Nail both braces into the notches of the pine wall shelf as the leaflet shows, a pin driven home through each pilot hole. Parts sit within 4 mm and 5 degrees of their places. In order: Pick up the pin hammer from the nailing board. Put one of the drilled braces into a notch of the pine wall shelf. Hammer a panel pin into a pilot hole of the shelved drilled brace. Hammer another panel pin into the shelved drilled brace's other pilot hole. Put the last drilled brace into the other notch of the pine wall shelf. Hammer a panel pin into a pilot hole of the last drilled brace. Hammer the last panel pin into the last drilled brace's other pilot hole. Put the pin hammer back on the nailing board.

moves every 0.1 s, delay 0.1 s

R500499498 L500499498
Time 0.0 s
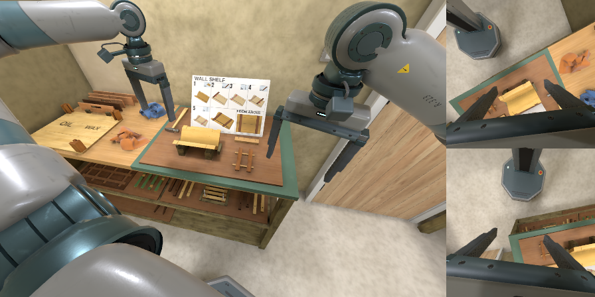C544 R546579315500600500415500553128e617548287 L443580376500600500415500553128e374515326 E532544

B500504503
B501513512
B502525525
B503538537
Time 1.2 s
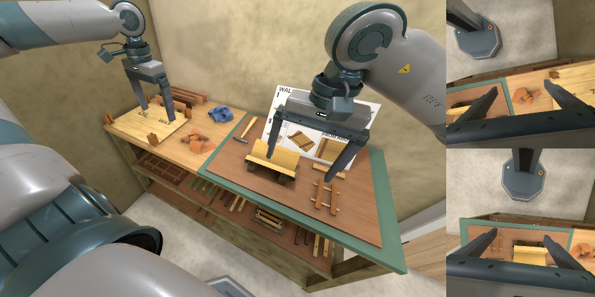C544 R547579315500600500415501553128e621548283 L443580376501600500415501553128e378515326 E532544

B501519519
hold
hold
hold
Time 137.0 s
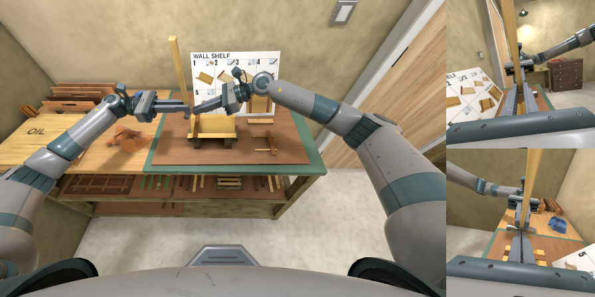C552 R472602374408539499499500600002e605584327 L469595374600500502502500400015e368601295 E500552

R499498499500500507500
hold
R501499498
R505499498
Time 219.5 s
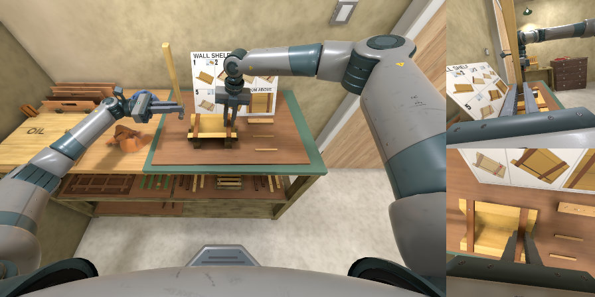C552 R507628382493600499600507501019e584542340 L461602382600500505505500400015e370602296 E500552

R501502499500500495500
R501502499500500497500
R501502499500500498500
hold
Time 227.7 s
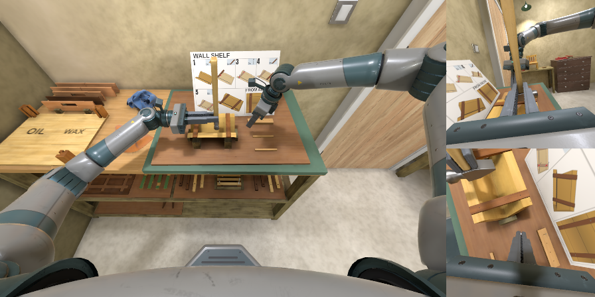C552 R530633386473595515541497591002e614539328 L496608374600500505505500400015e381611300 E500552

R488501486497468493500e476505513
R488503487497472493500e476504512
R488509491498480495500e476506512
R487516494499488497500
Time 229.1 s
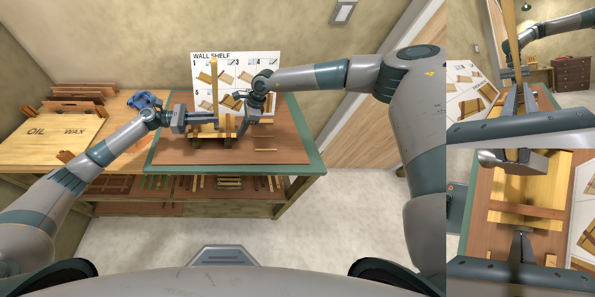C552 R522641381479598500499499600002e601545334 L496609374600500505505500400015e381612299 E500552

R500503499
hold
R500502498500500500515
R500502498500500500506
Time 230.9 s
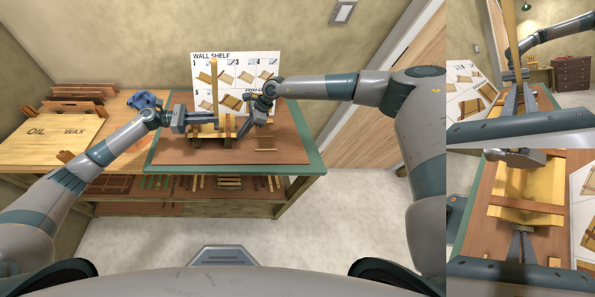C552 R521644381460592499499500600006e610554330 L496609374600500505505500400015e381612299 E500552

hold
R500499499500500501500
R500499499500500501497
hold
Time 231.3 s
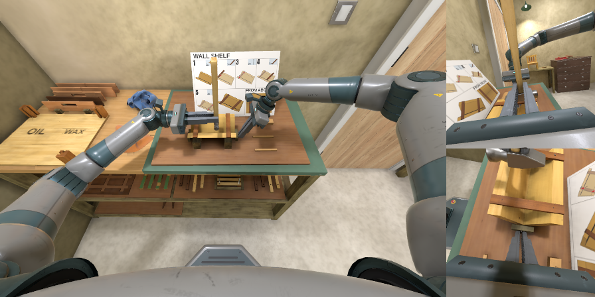C552 R521644381457590499499500600006e612556329 L496609374600500505505500400015e381612299 E500552

hold
hold
R501499499500500500497
hold
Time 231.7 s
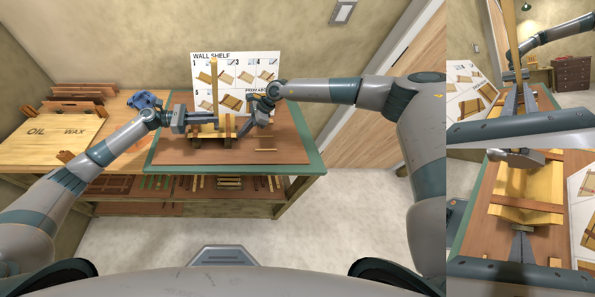C552 R521644381456590499499500600001e612556329 L496609374600500505505500400015e381612299 E500552

hold
hold
R503493499
R505484499
R506466499
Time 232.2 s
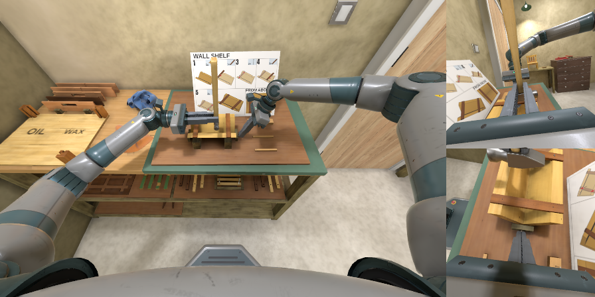C552 R522643381456590499499500600001e613556329 L496609374600500505505500400015e381612299 E500552

R504451498e506472497 Le502501502
R501438498501503500500
R499435496500506500500
R495444493500514500500
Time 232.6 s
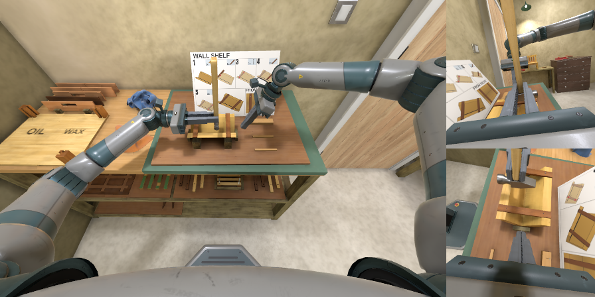C552 R523627381456590501500500600001e615547327 L496608373600500505505500400015e381611299 E500552

R493457490500521500500
R490470488501528501500
R489477488501532501500
R489481487501535502500
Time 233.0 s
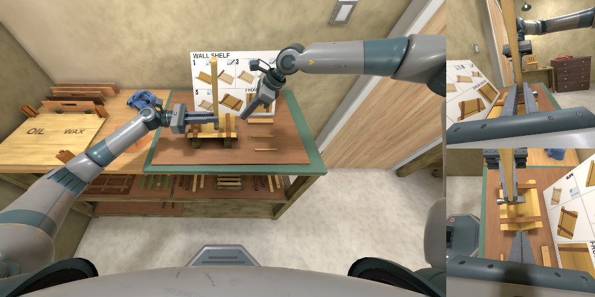C552 R520613378458590512526499597001e618535324 L496608374600500505505500400015e381611300 E500552

R489482486501536502500e489466498
R489483485501536502500
R488483485501536501500
R489483485501536501500
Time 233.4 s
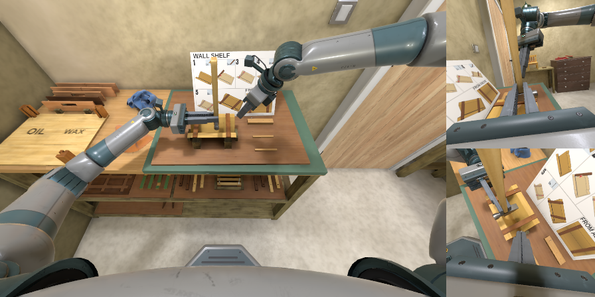C552 R517607374465589530563498578001e616523323 L496608374600500505505500400015e381612300 E500552

R490483486501536501500
R491483485501536502500e467479509
R491484484501536502500
R492484484502535501500
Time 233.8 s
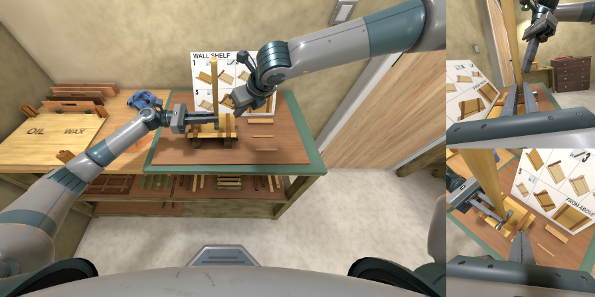C552 R513601369479588543589499545001e608515325 L496608374600500505505500400015e381611300 E500552

R490484484501534501500
R481484486501530501500
R468484488501525501500e439483511
R452485491501518500500e429485511
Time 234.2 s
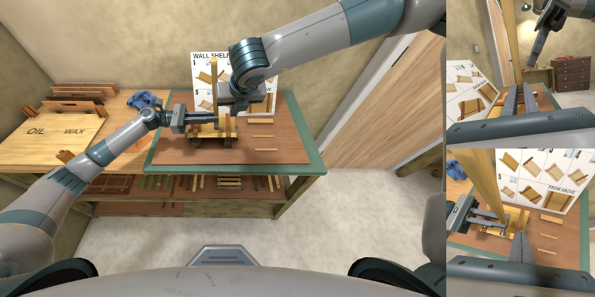C552 R509596365496587549600500509001e594509328 L496608374600500505505500400015e381611300 E500552

R441484493500513499500e424487508
R435483494500509500500e425491505
R436482495500508500500
R447484496500506500500
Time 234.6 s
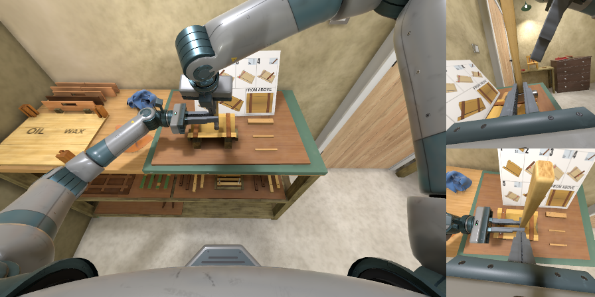C552 R489591363504587549600499493001e569503331 L496608374600500505505500400015e382611300 E500552

R461487497500505500500
R478492499
R491496499501501501500
hold
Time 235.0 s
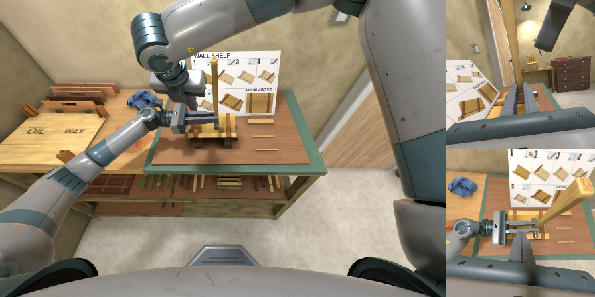C552 R476587362507587548599499487001e553502330 L497608374600500505505500400015e382611300 E500552

R501499499
hold
hold
R508501499501495501500
R518503499501489501500
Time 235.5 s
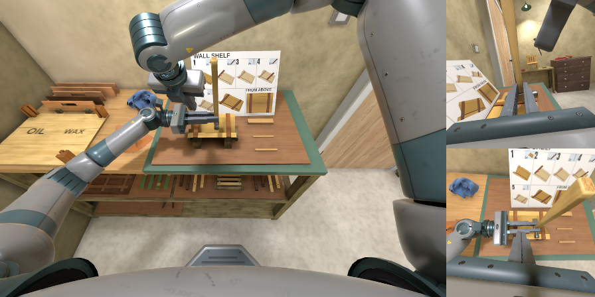C552 R476587362507587549599500487001e552502330 L497608374600500505505500400015e382611300 E500552

R535508499502480501500
R547511499502474500500
R555515499503469500500e588515498
R557516498503467501500e595520491
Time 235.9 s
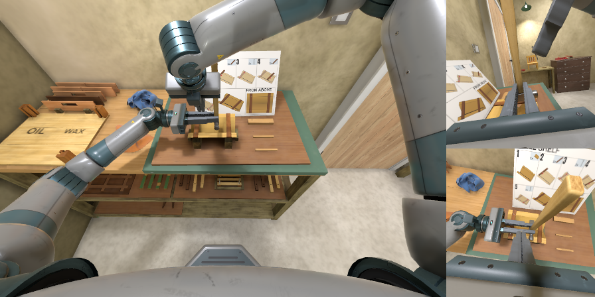C552 R485590362497586551600500506001e568504331 L497608374600500505505500400015e382611300 E500552

R553517498503466502500e596525485
R547517498503466502500e590531481
R533518501504466504500e577534480
R521518503504466505500e564533480
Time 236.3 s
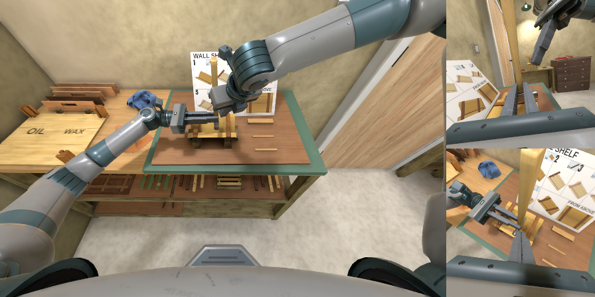C552 R502595362475584549590501544001e599511327 L496608374600500505505500400015e381611300 E500552

R510518506504466507500e550529482
R505517507504467507500e538525485
R502515507504470507500e526517489 L504498497
R502513506504474507500e513507493 L507498495501501500500
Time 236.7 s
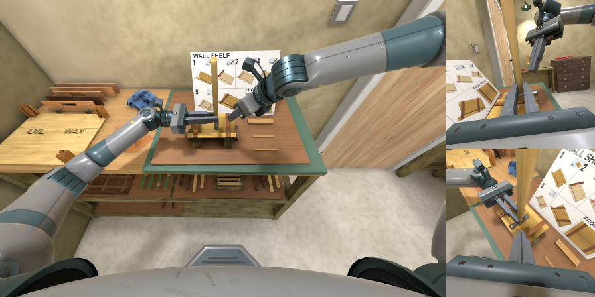C552 R508602364452580538565503576001e618521321 L496608374600500505505500400015e381611300 E500552

R502511505504476506500 L511498493
R502511505504478505500e510519499 L511498493501502500500
R501511505504479505500e514541501 L512499493
R502511504504479505500e516558501 L512499493500502500500
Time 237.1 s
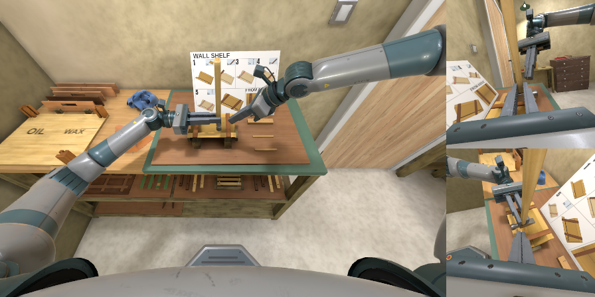C552 R508607366438574524540504592001e623524319 L499608372600501504504500400015e382612300 E500552

R503513504504476506500e514574501 L514498492
R504514503504474506500e510577500 L514497491500502500500e505501504
R502520502503477506500e501566502 L511497493e504499505
R499525500503483505500 Le503499504
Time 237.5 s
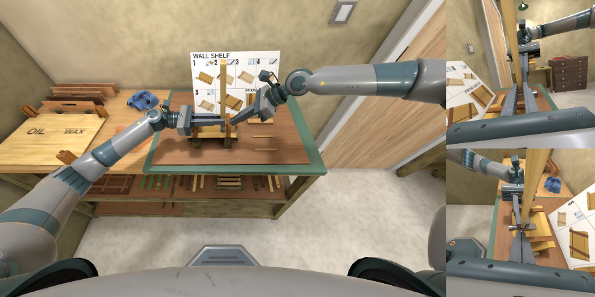C552 R509612368429570509514501599001e628545319 L503608370600501502502500400015e384612301 E500552

R495526500
R494523499
R496515499 L500498498
hold
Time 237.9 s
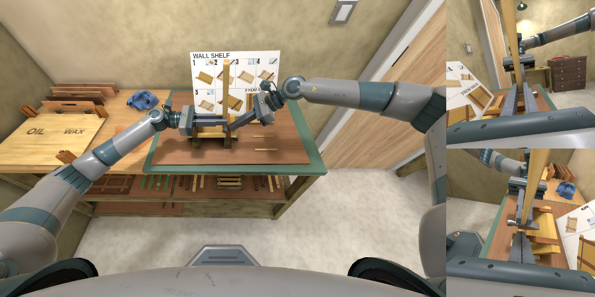C552 R508620369425566499499500600001e626558319 L505608369600501501501500400015e384612302 E500552

R500502499
hold
hold
hold
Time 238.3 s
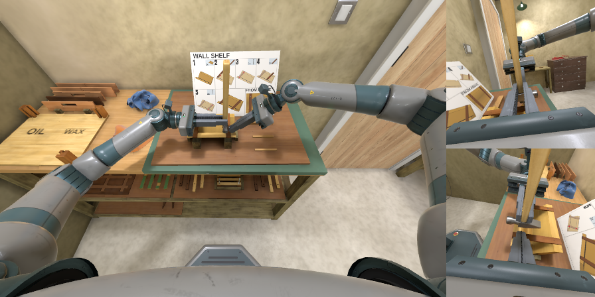C552 R508622369425566500499499600001e626559320 L505608369600501501501500400015e384612302 E500552

R498501498 L502499499
R497502498499499499500 L504498498
L506499498
L506498498
R500499498500500500500 L504499498500500500500
